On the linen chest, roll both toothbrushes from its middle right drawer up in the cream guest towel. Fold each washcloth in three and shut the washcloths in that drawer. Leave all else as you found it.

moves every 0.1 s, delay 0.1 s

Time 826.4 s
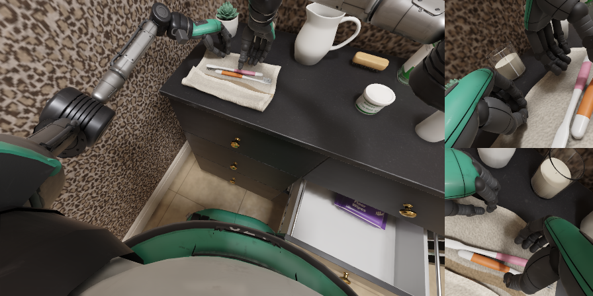C564 R513588370472593475537534586049t515515625i521579625m504579626r487579622l472581609e569530291 L502596392545589505421542455004t516460623i521443624m504440625r488440622l472438610e428568304 E514555

R494507500 Lt500507502
R496505501 Lt500508502
R498503501 Lt500509502
hold
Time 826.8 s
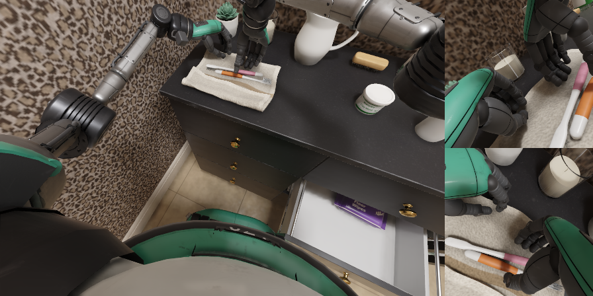C564 R511591370472593475537535586049t515515625i521579625m504579626r487579622l472581609e566532291 L502596392545589505421543456007t515462623i521441625m504440625r488440622l472438610e428569304 E514555

Lt500510503
Lt500510503
L499503500t500511503
R499500499
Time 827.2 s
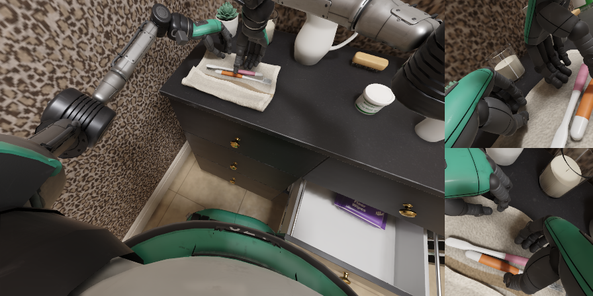C564 R511591371472593475537534586049t515515625i521579625m504579626r487579622l472581609e566532291 L502596392546589505421543456008t515464624i521441625m504440625r488440622l472438610e428569304 E514555

R498500498 Lt499511502
R497500496 Lt499511502
R497499495500501500500e503495499
R496500494 Lt499512502
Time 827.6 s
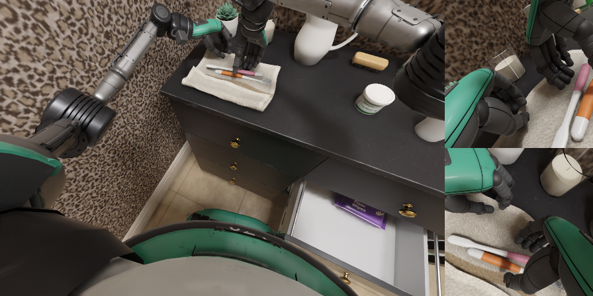C564 R510591369472593475537534586049t515515625i521579625m504579626r487579622l472581609e566532291 L502596392546589505421543456009t516464624i521441625m504440625r488440622l472438610e428569304 E514555

R496500493500501500500
R495501492500501500500
R495500493500501500500
R495500493499501500500
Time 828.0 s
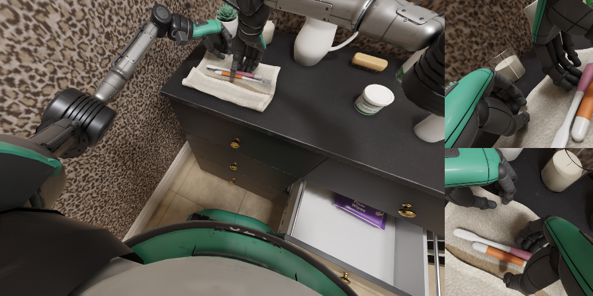C564 R508592367472593476538534586049t515515625i521579625m504579626r487579622l472581609e568531291 L502596392546589505421543456010t516465624i521441625m504440625r488440622l472438610e429569305 E514555

R496500492499502500500
R495500492 Lt498512502
R495500493500501500500
R495500493500501500500
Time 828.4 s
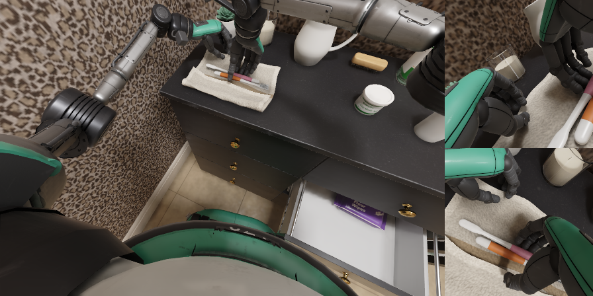C564 R506592363471593476540534585049t515515625i521579625m504579626r487579622l472581609e569531291 L502596392546589505421543456010t515466624i521441625m504440625r488440622l472438610e429569305 E514555

R496500492
R496500492500501500500
R496500492
R495500493
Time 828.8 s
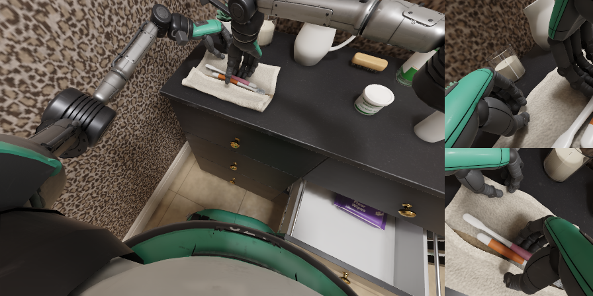C564 R504592360471593477542534584049t515515625i521579625m504579626r487579622l472581609e571531291 L502596392546589505421543456010t515466624i521441625m504440625r488440622l472438610e429569305 E514555

R495500493
R496500493500501500500m501500500 Lt498512502
R497500494
R498500496
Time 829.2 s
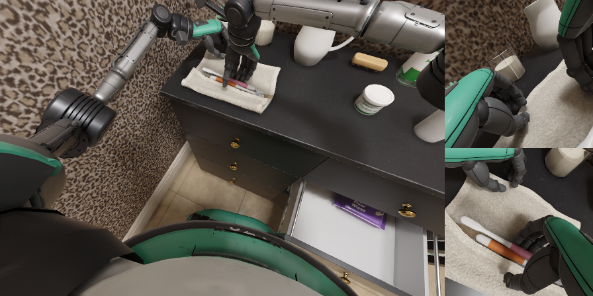C564 R503592357471593477542534584049t515515625i521579625m504579626r487579622l472581609e572531290 L502596392546589505421543456010t515466624i521441625m504440625r488440622l472438610e429569305 E514555

R498500497
hold
hold
Rm499500499 Lt497513501
